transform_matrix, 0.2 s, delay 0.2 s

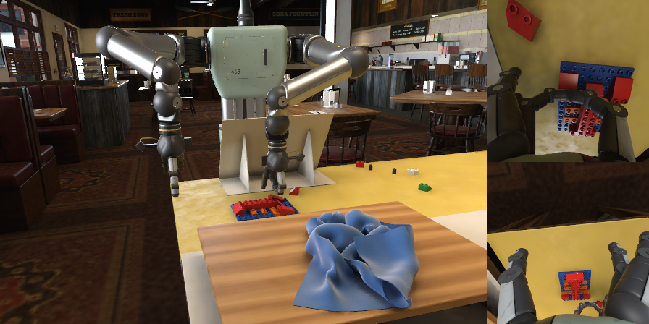R 550 -289 122, 0 0 -100, -100 -8 0, 126, tips 0 -76 145, 23 102 129, 0 73 147, -23 102 129. L 462 32 35, 1 -1 -100, 99 10 0, 0, tips 0 9 128, 23 -78 145, 0 -4 130, -23 -84 143. Base. Camera 1564 -204 450, -96 11 -26, 12 99 -3
right matrix: 0.084 -0.996 -0.001 0.550 -0.996 -0.084 0.001 -0.289 -0.001 0.001 -1.000 0.122; gripper: 0.126; thumb: 0.000 -0.076 0.145; index: 0.023 0.102 0.129; middle: 0.000 0.073 0.147; ring: -0.023 0.102 0.129
left matrix: -0.103 0.995 0.005 0.462 0.995 0.104 -0.010 0.032 -0.010 0.004 -1.000 0.035; gripper: 0.000; thumb: 0.000 0.009 0.128; index: 0.023 -0.078 0.145; middle: 0.000 -0.004 0.130; ring: -0.023 -0.084 0.143
base: 0.000 0.000 0.000

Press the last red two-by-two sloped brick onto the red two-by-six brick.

right matrix: 0.084 -0.996 0.000 0.549 -0.996 -0.084 -0.001 -0.289 0.001 0.000 -1.000 0.122; thumb: 0.000 -0.075 0.145; middle: 0.000 0.074 0.147
left matrix: -0.086 0.996 0.005 0.458 0.996 0.086 -0.009 0.035 -0.009 0.004 -1.000 0.041; gripper: 0.005; thumb: 0.000 0.019 0.129; index: 0.023 -0.089 0.139; middle: 0.000 -0.015 0.130; ring: -0.023 -0.092 0.138
